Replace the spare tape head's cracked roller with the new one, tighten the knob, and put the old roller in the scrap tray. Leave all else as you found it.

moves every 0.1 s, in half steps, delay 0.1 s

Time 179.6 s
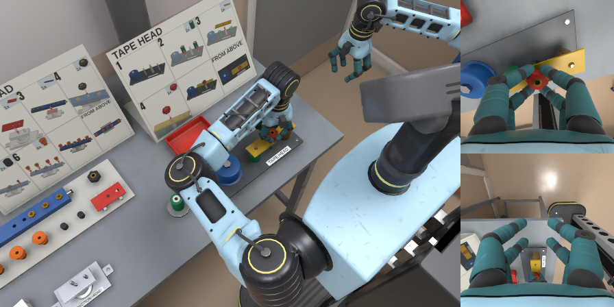C560 R582694430500600500564500423030t519477631i519523631m481523631r481477631e653649405 L528713389500600499594500534007t519511630i519488631m481488631r481511630e479673333

L500498498500504500500i500501500m500501500r500501500
L500498498500506500500t500501500i500499500m500499500
L500498498500512500500t500504500i500497500m500497500r500504500
L500498498502524500500t500506500i500495500m500495500r500506500
L499498498502558500500t500510500i500491499m500491500r500510500e493484503
L499498498500596500500t500507500i500491499m500490500r500510500
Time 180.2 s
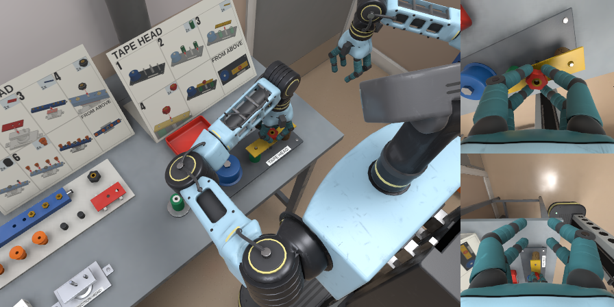C560 R582694430500600500563500423030t519477631i519523631m481523631r481477631e653649405 L528713389500600500596500526015t519515631i519484631m481485631r481514630e478672333

L499498498500628500500i500495500m500493500r500506501
L499500496500644500500i500499500m500498500
L499500496500650498500r500500501
L501500496500650498500r500499500e493476503
L500498498500652498500
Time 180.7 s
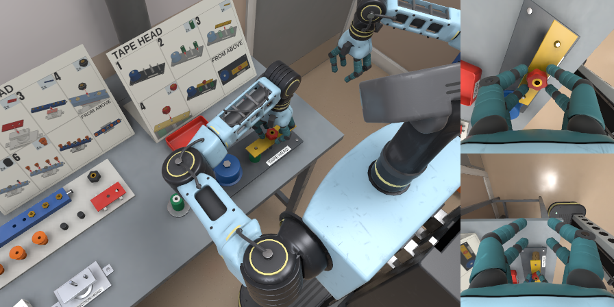C560 R582694430500600500563500423030t519477631i519523631m481523631r481477631e653649405 L528713389500600500583500445026t519521631i519479631m481478631r481522631e477668333

L500498498500652500500
L499500498500652500500
L499498498500652500500
L499500498500652500500
L499498498500652500500e496482501
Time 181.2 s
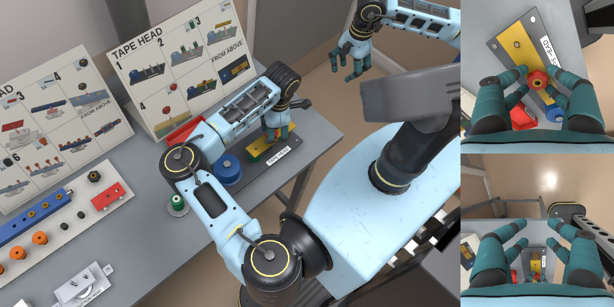C560 R582694430500600500563500423030t519477631i519523631m481523631r481477631e653649405 L528713389500600500497500400026t519521631i519479631m481479631r481521631e476665334

L501498496500652500500
L501498496500652500500
L501500496500652500500
L499500498500652500500e498482501
L499500498500652500500
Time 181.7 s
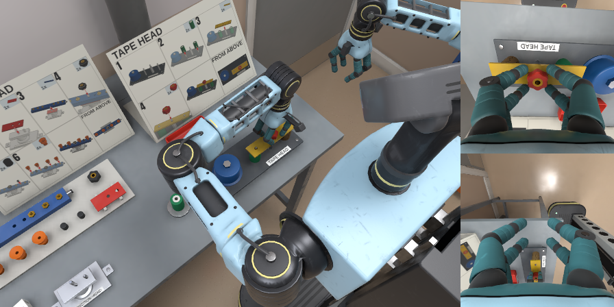C560 R582694430500600500563500423030t519477631i519523631m481523631r481477631e653649405 L528713389499600500413500450026t519521631i519479631m481479631r481521631e475662334

L499498498500652500500
L499498496500652500500
L501498496500652500500
L501500496500652500500
L500500498500652500500
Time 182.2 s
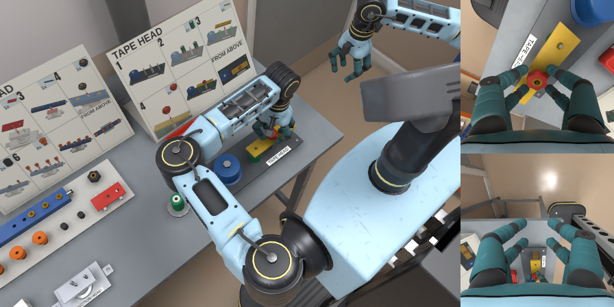C560 R582694430500600500563500423030t519477631i519523631m481523631r481477631e653649405 L528713389500600500412500547026t519521631i519479631m481479631r481521631e475659334

L500500498500652500500e500486502
L500498498500652500500
L499498498500652500500
L499498496500644498500
L499498498500606498500
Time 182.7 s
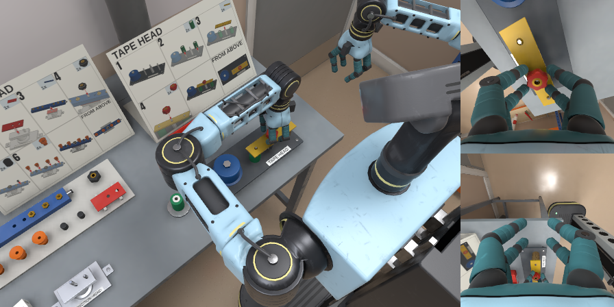C560 R582694430500600500563500423030t519477631i519523631m481523631r481477631e653649405 L528713389500600500494500600026t519521631i519479631m481479631r481521631e475657334

hold
L500500498502526500500
L501500496
hold
hold
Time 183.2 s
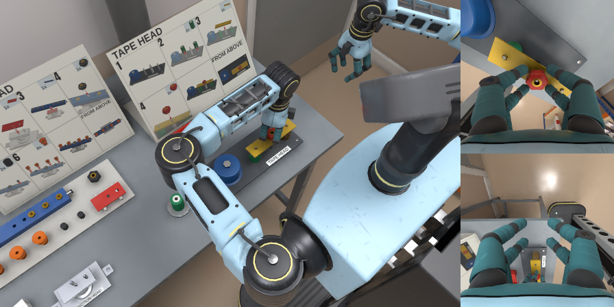C560 R582694430500600500563500423030t519477631i519523631m481523631r481477631e653649405 L528713389500600500530500595026t519521631i519479631m481479631r481521631e474657334

L499498498500498500500t499495500i500505500m500505500r500495500
L499498498500494500500t499491500i500509500m500509500
L500498498500488500500t500496500i500504500m500504500
L500498498500476500500t500496500i500504500m500504500r500495500
L501500496500442500500t500497500i500503500m500503500r500495500e500496500
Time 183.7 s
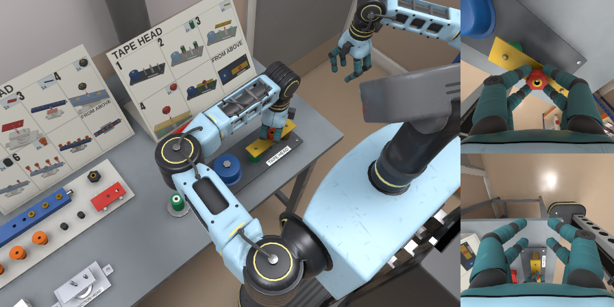C560 R582694430500600500563500423030t519477631i519523631m481523631r481477631e653649405 L528713389500600500527500596014t519515631i519485631m481484631r481517631e475657334

L499500496500402500500t500498499i500503499m500503499r500497499
L499498496500368500500t500494498i500510497m500510497r500491497
L501498496500350500500t500490496i500516493m500516493r500485493
L500498498500340500500t500488495i500518492m500518492r500482492
L500498498500336500500
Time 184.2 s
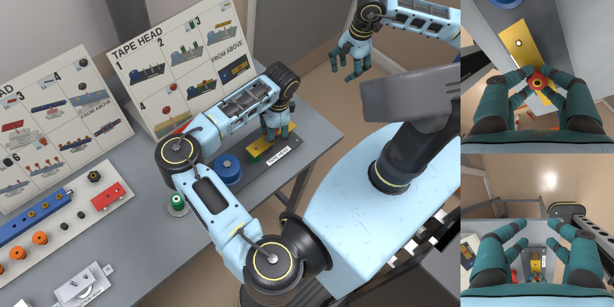C560 R582694430500600500563500423030t519477631i519523631m481523631r481477631e653649405 L528713389500600500457500590005t519511630i519490630m481489630r481511630e474658334

L500498498500334500500i500515493m500515493r500486493e505508503
L500496498500334500500t500491497i500514494m500514494r500487494
L500496498500334500500t499492497i500513494m500513494r500488495
L499496498500334500500i500512495m500512495r500489495
L499496498500334500500t499493497m500511495r500490495
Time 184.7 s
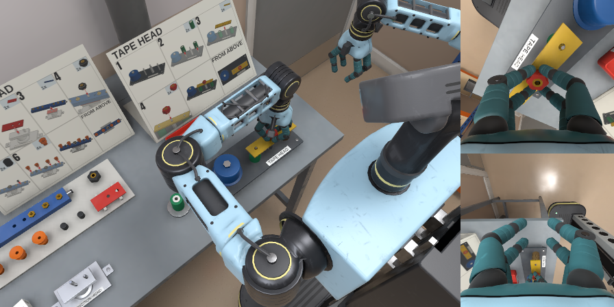C560 R582694430500600500563500423030t519477631i519523631m481523631r481477631e653649405 L528713389500600500400500502004t519510630i519490630m481491630r481510630e475661334

L499498498500334500500t499494498i500510496m500510496r500491496e504510501
L500498498500334500500m500509496r500492497
L501496496500334500500t499495498i500509496m500508496r500493497
L501498496500334500500i500508497m500507497
L501498496500334500500t500495498i500507497r500494497
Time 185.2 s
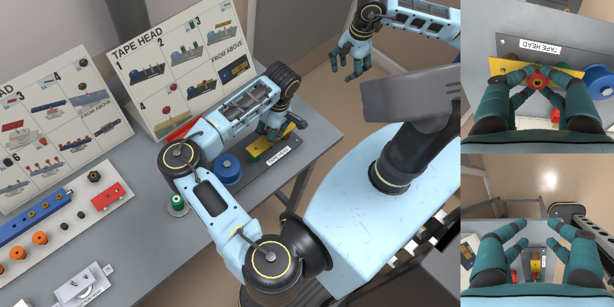C560 R582694430500600500563500423030t519477631i519523631m481523631r481477631e653649405 L528713389500600500453500412005t519511630i519490630m481490630r481510630e476663334

L501498496500334500500m500507498r500495498e504516499
L501496496500334500500t500496499i500506498m500506498
L501496496500334500500t499496498
L501498496500334500500
L501498496500334500500r500495498e506518499
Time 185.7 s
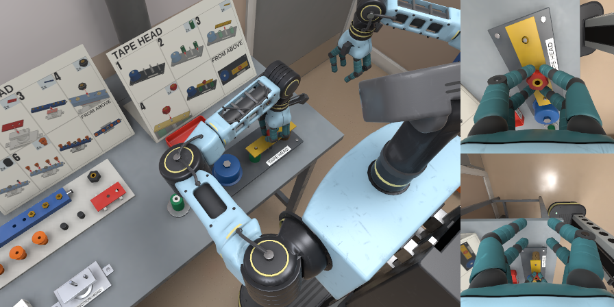C560 R582694430500600500564500423030t519477631i519523631m481523631r481477631e654649405 L528713389500600499558499419005t519511630i519489630m481490630r481511630e476667333

L500498498500334502500t500497499i500506498m500505498r500496499
L500496498500334502500t500496499i500507497m500506497r500495498
L500496498500342502500m500507497r500494498
L500498498502384500500t499495498
L500498498502432500500m500506498r500495498
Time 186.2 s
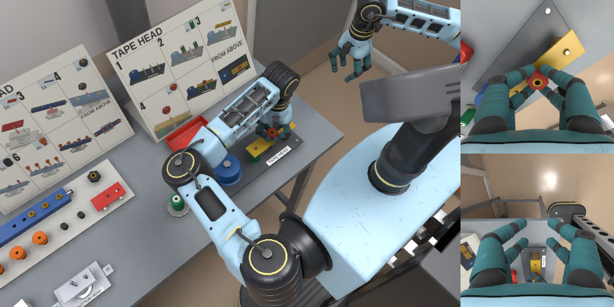C560 R582694430500600500563500423030t519477631i519523631m481523631r481477631e653649405 L528713389500600499599500514005t519511630i519489630m481490630r481511630e478671333

Lt499497499i500505498m500505498
L500498498500490500500r501497499
Lm501504498
Li501505498
Lt500498499i500503499m500503499r500498499
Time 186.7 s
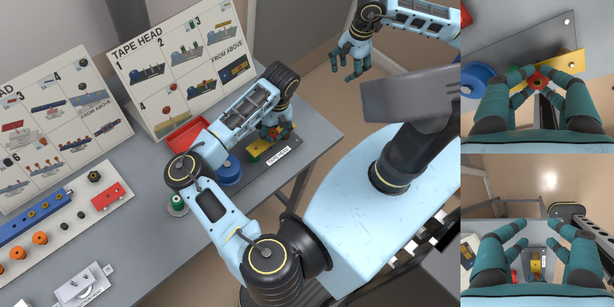C560 R582694430500600500563500423030t519477631i519523631m481523631r481477631e653649405 L528713389500600500594500533005t519511630i519489630m481489630r481511630e478672333

L500498498500502500500t500499500i500501500m500501500r500499500
L500498498500506500500t500501500i500499500m500499500r500501500
L500498498500512500500t500503500i500497500m500497500r500503500
L500498498500524500500t500506500i500495500m500495500r500506500
L500498498500558500500t500510500i500491500m500490500r500510500
L499498498500596500500i500490500m500490500r500511500e493480503
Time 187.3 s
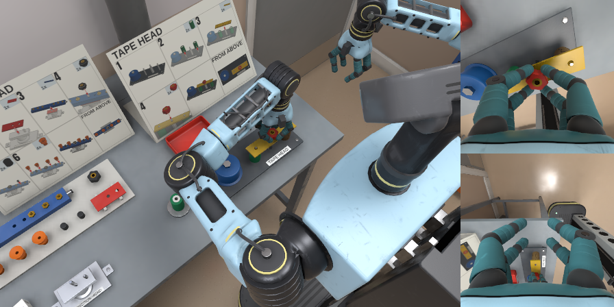C560 R582694430500600500563500423030t519477631i519523631m481523631r481477631e653649405 L528713389500600500597500525013t519515630i519485631m481486631r481514630e478672333

L499500496500628500500t500505500i500494500r500507500
L499500496500644500500i500498500m500498500r500502500
L501498496500650498500t500500501r500499501
L500498498500650498500
L499498498500652498500e493476503
